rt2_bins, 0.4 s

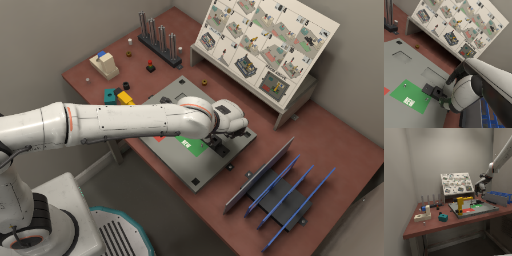R 644 -24 106, 1 0 -100, 97 25 1, 27, tips 21 32 177, 22 100 178, 9 62 106, -14 57 94, -30 56 85. Base. Camera 306 -415 956, 28 45 -85, 85 -52 0

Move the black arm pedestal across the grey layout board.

0 129 127 118 128 128 128 204 128 128 128 128 128 128 128 128 128 128 128 128 128 128 128 128 128 128
